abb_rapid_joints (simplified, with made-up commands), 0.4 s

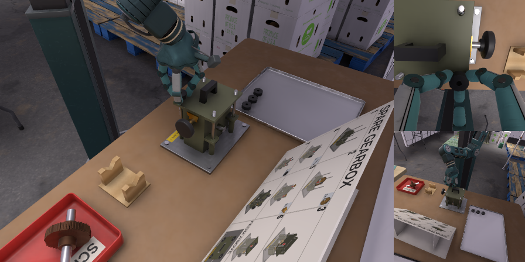R joints 84 14 90 41 -107 92, 187 -358 166, 0 0 -100, -97 -26 0, 24, tips 0 -20 151, 17 10 151, -17 10 151. Torso joints 817. Base. Camera 120 -893 571, 14 69 -70, 98 -19 1
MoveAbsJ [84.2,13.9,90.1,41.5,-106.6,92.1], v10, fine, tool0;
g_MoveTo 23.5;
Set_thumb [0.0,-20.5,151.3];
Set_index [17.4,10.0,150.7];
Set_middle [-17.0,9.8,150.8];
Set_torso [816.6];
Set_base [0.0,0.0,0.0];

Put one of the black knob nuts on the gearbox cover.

MoveAbsJ [84.2,13.9,89.7,41.4,-106.2,91.8], v10, fine, tool0;
g_MoveTo 8.7;
Set_thumb [0.0,4.6,137.3];
Set_index [-7.6,-10.0,132.7];
Set_middle [7.9,-10.2,132.9];
